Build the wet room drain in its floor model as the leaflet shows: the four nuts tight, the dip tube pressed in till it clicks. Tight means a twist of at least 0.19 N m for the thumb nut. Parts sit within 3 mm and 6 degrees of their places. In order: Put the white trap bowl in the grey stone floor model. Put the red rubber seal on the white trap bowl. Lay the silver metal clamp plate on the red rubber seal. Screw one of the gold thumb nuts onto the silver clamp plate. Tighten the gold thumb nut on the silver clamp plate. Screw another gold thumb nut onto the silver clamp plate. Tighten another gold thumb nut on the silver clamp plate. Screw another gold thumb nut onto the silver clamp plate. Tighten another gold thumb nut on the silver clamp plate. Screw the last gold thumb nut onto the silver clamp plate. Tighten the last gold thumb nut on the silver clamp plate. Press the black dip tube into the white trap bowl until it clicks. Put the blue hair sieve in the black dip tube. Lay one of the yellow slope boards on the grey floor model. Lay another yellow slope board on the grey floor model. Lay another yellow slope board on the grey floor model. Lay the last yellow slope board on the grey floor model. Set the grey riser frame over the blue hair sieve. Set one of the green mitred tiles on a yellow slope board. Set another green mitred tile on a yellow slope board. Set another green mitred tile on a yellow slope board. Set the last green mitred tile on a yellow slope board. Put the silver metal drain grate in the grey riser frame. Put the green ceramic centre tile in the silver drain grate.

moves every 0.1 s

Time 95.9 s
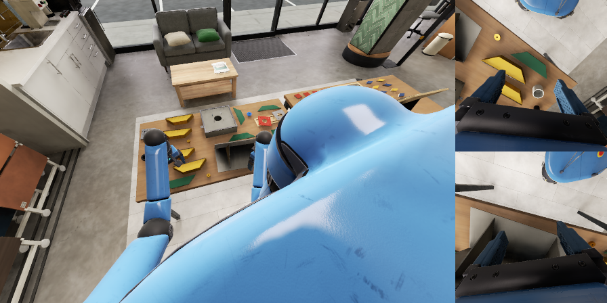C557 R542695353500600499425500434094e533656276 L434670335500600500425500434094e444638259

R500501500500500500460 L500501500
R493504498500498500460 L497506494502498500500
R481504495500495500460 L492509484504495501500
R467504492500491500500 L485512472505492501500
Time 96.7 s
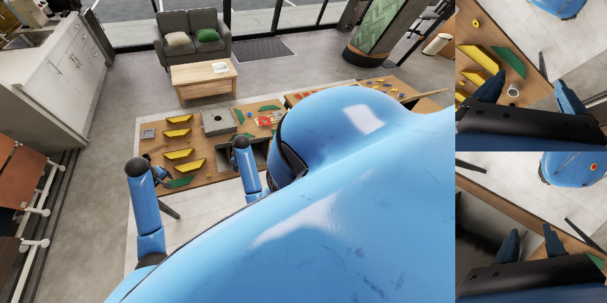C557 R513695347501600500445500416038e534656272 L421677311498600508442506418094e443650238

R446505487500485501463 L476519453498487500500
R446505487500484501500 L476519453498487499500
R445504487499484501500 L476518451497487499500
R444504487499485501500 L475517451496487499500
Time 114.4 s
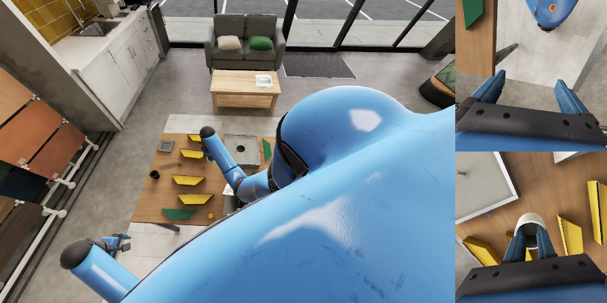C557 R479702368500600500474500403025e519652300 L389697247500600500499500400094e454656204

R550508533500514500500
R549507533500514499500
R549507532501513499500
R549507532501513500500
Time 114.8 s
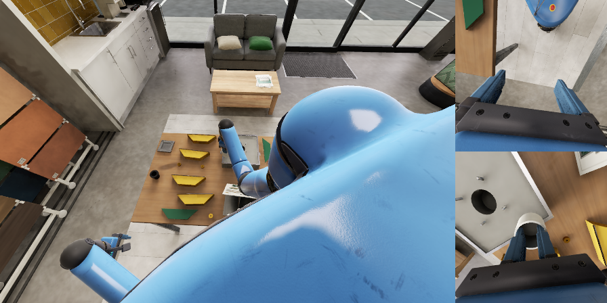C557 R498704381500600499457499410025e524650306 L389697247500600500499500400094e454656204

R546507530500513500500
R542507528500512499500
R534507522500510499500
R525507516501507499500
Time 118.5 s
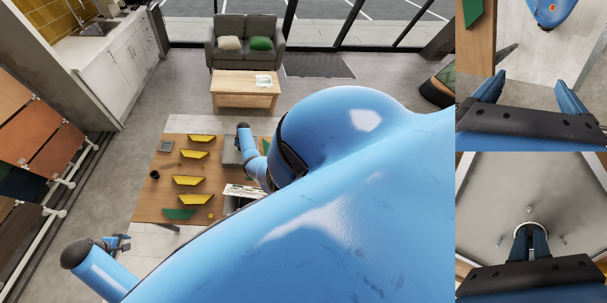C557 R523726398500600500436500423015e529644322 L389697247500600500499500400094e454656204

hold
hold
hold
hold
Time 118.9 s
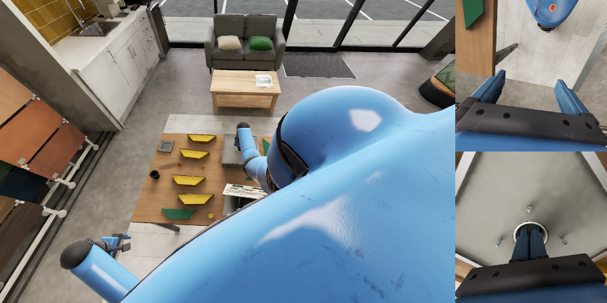C557 R523726398500600500436500423007e529644322 L389697247500600500499500400094e454656204

R500501500
R500492500
R500483500
R500479500
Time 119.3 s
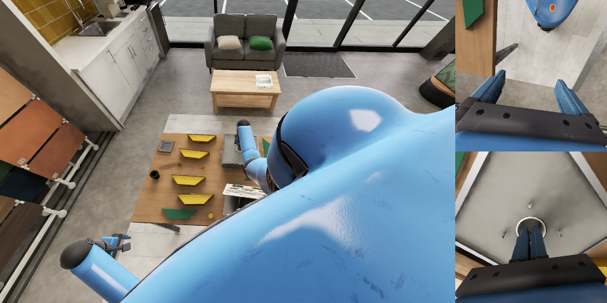C557 R523721398500600500436501423007e529645320 L389697247500600500499500400094e454656204

R502481499500500500492
R509488497500501500500
R519496494499503500500
R534499490499505500500
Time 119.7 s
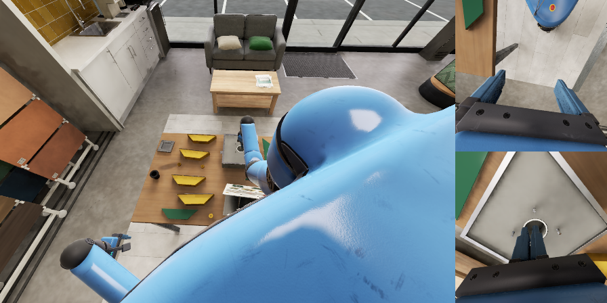C557 R530713396500600500434500425002e531646317 L389697247500600500499500400094e454656204

R546498487500506500500
R553498485500508500500
R557498484500508500500
R557498483500508500500
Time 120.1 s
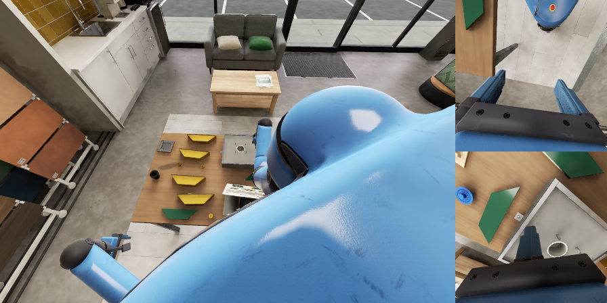C557 R550711390500600500426500432000e538649311 L389697247500600500499500400094e454656204

R556497483500508499500
R557497484500508499500
R557498484499508499500
R558498484500508499500
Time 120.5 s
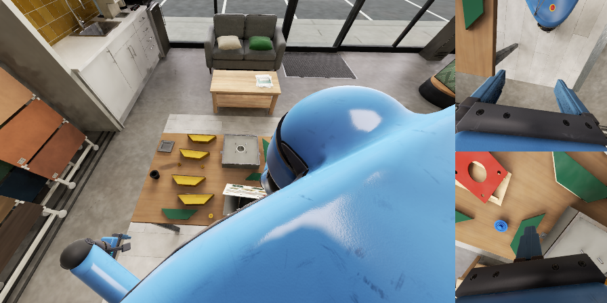C557 R579708382500600500418500443000e546649308 L389697247500600500499500400094e454656204

R558498484500508500500
R558497484500509500500
R557497484500508499500
R550499486500507499500
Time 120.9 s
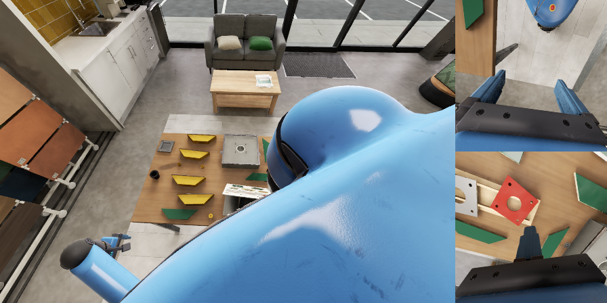C557 R604705375500600500411500454000e555646310 L389697247500600500499500400094e454656204

R541500488500506499500
R529500492499504499500
R518501496499502500500
R508503498500501500500
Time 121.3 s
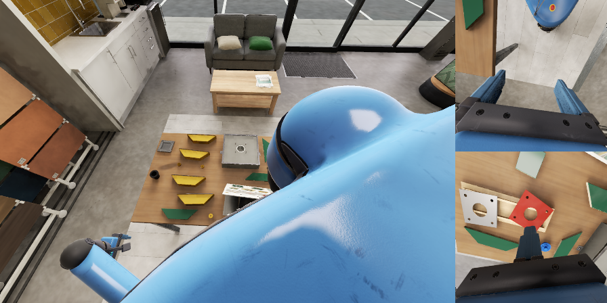C557 R615704372500600500409500459000e563643311 L389697247500600500499500400094e454656204

hold
hold
hold
R500506500 L500506500
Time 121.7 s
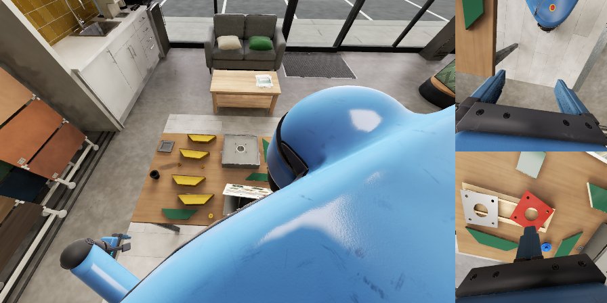C557 R616704372500600500409500459000e563643311 L389697247500600500499500400094e454656204

R500512500e500508500 L500512500e500508500
R500519500e500517500 L500519500e500517500
R500525500e500521500 L500525500e500521500
R500529500e500520500 L500529500e501520499
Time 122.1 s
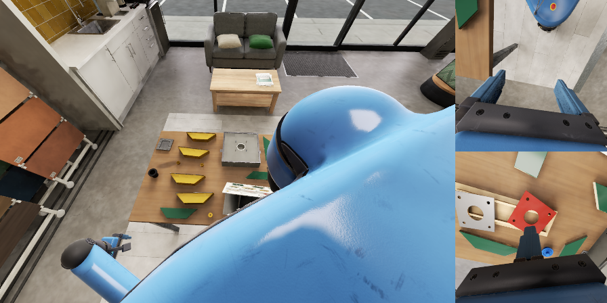C557 R615705372500600500409500459000e563642311 L389698247500600500499500400094e454655204

R500527500e500520500 L500527500e501520499
R500525500e500520500 L500525500e500520500
R500523500e500520500 L500523500e500520500
R500522500e500520500 L500523500e500520500
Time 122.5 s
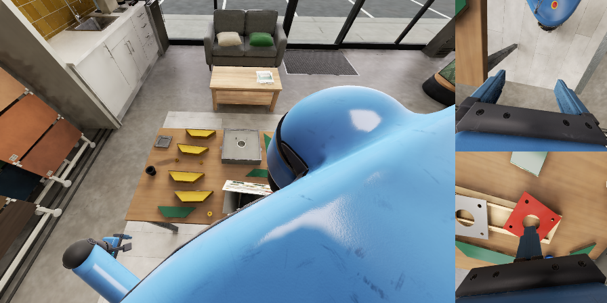C557 R615706372500600500409500459000e563643311 L389699247500600500499500400094e454656204

R500520500e500520500 L500520500e499520500
R500515500e500518500 L500514500e499518501
hold
hold
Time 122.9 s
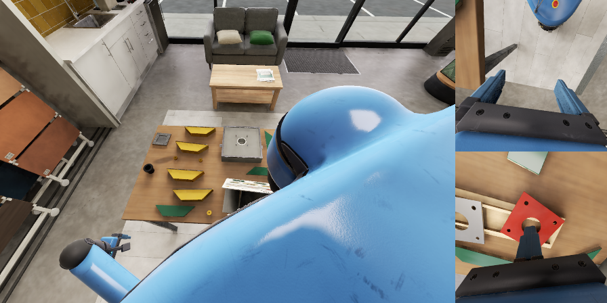C557 R616703372500600500409500459000e563643311 L389696247500600500499500400094e454656204

hold
hold
hold
R499506500
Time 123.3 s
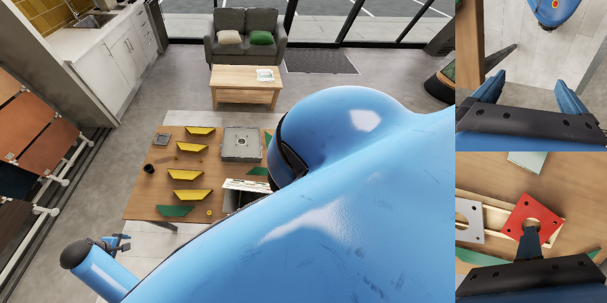C557 R615704372500600500409500459000e563643311 L389697247500600500499500400094e454656204

R499508501
hold
R500505500500501500500
hold
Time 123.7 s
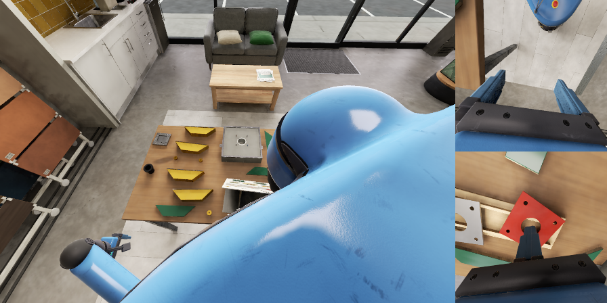C557 R615705372500600500408500460000e563643311 L389697247500600500499500400094e454656204

hold
R500512500
R500519500500499500500
R500518500
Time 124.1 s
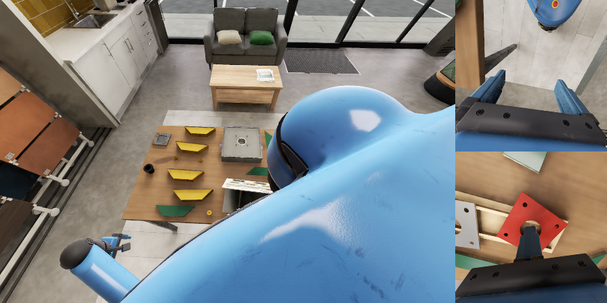C557 R615709372500600500409500459000e563643312 L389697247500600500499500400094e454656204

R500514500500500500518
R500510500
hold
hold
